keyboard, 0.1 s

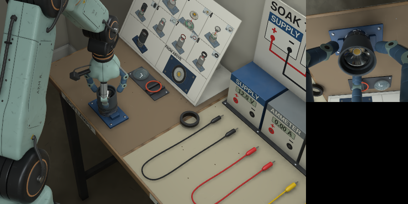R -132 1088 1037, 0 100 0, 1 0 100, 67, tips 0 -42 147, 35 21 147, -36 21 147. Base. Camera 1169, 0 73 68, 100 0 0

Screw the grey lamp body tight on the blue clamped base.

> q12
